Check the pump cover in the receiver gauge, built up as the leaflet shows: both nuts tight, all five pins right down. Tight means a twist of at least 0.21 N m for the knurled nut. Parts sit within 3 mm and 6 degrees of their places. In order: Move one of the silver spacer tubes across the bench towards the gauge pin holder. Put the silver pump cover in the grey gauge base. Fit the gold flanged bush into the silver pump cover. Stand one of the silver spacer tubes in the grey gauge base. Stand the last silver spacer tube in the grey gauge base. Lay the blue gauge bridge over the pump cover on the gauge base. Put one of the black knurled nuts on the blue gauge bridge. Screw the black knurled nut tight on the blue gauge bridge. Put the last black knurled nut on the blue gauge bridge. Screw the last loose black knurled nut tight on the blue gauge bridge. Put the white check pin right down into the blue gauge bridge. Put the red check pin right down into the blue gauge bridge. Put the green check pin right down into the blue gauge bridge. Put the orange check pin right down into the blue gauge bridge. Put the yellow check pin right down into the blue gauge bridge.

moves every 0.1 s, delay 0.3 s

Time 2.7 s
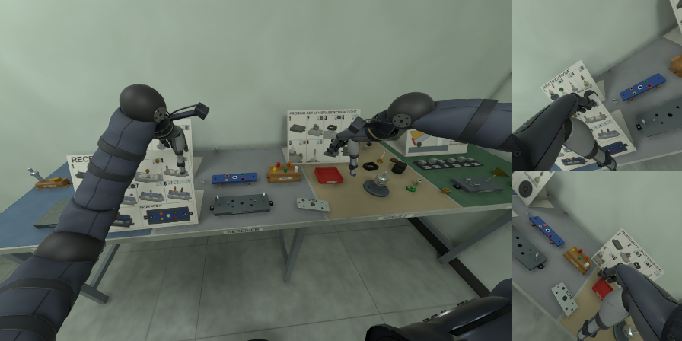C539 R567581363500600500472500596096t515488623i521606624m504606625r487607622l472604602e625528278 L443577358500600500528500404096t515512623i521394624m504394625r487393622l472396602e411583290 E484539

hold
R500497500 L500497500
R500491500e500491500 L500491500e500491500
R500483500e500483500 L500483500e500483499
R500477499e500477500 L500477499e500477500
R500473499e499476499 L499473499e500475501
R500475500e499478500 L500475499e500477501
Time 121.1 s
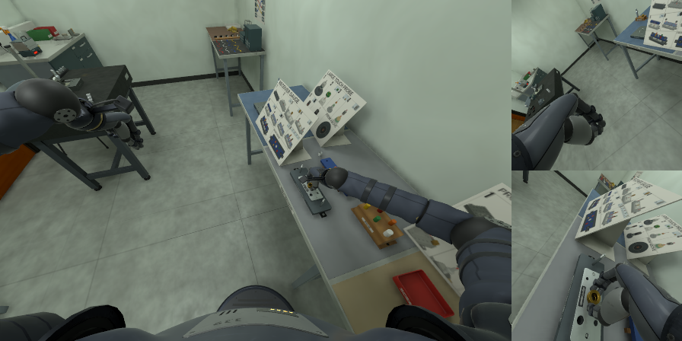C550 R562659363502600503496497600019t515528624i523563625m507561625r490543556l478541551e616590281 L409588349501600501518500402000t515455623i524450625m506449625r490457556l478458551e365549260 E500550

hold
hold
hold
R500500499
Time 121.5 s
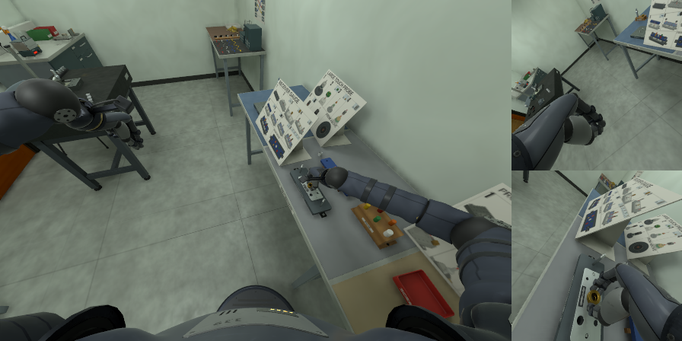C550 R561659363502600502496498600019t515528624i523563625m507561625r490543556l478541551e616590281 L409588348500600500518500402000t515455623i524450625m506449625r490457556l478458551e364549260 E500550

hold
hold
hold
R501500499
R501500500
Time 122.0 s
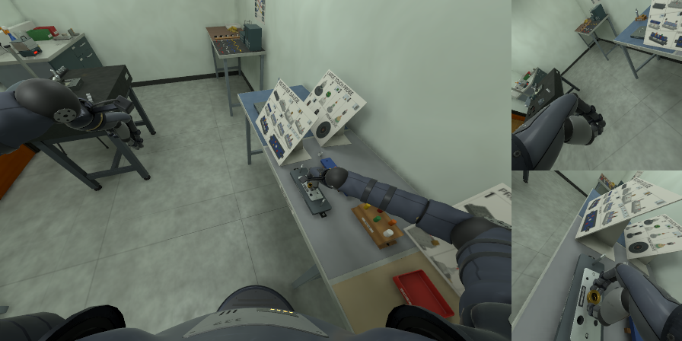C550 R561659363502600503496497600019t515528624i523563625m507561625r490543556l478541551e616590280 L409588348500600500518500402000t515455623i524450625m506449625r490457556l478458551e364549260 E500550

R500501500
hold
R499501500
hold
hold
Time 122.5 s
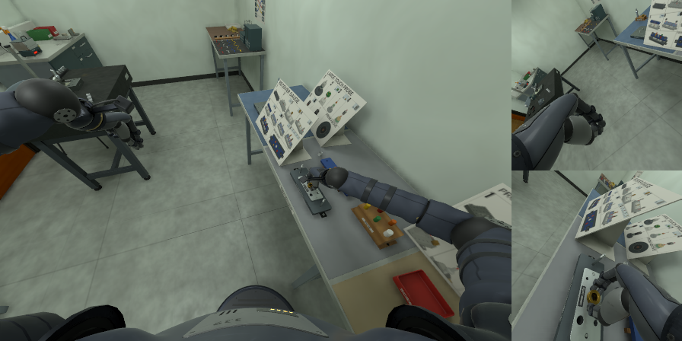C550 R562659363502600503496497600019t515528624i523563625m507561625r490543556l478541551e616590281 L409588348500600500518500402000t515455623i524450625m506449625r490457556l478458551e365549260 E500550

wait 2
R500501500
R500502500
R500503500
R500504499
hold
R500500501
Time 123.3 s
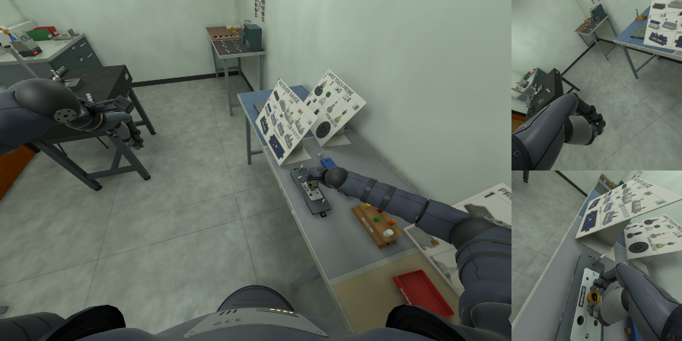C550 R561659363502600503496498600019t515528624i523563625m507561625r490543556l478541551e616590281 L409588349500600501518500402000t515455623i524450625m506449625r490457556l478458551e365549260 E500550

R501500500
Rt503517495
hold
hold
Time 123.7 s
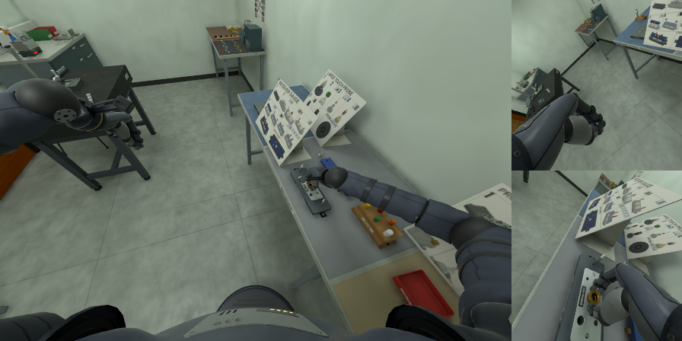C550 R561659363502600502496498600019t515528624i523563625m507561625r490543556l478541551e616590281 L409588348500600500518500402000t515455623i524450625m506449625r490457556l478458551e365549260 E500550

hold
R499501500
R499501501
hold
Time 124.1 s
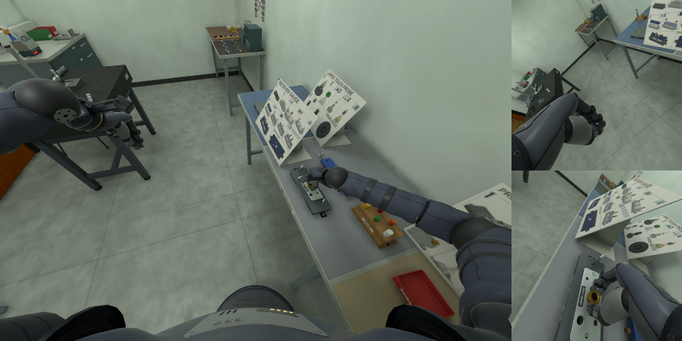C550 R562659363502600503496498600019t515528624i523563625m507561625r490543556l478541551e616590281 L409588348500600500518500402000t515455623i524450625m506449625r490457556l478458551e365549260 E500550

hold
R500501500
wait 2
R501501500
hold
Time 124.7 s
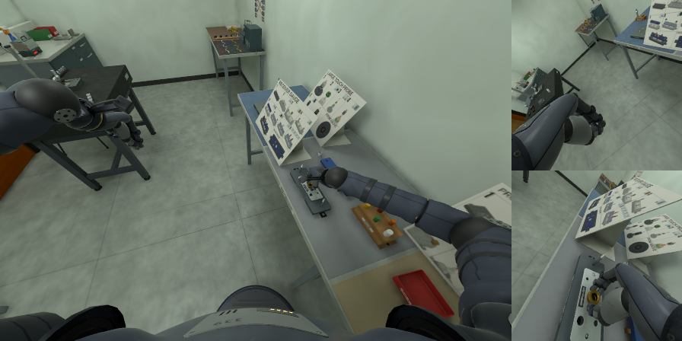C550 R561659363502600502496498600019t515528624i523563625m507561625r490543556l478541551e616590281 L409588348500600500518500402000t515455623i524450625m506449625r490457556l478458551e365549260 E500550

hold
hold
R500501500
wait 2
R500502500
hold
R500503500
R500504500
R500505500
R500500500
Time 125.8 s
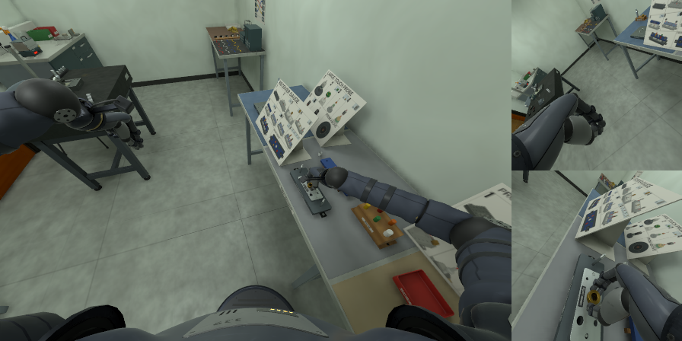C550 R562659363502600503496497600019t515528624i523563625m507561625r490543556l478541551e616590281 L409588349500600501518500402000t515455623i524450625m506449625r490457556l478458551e365549260 E500550

hold
hold
hold
hold
hold
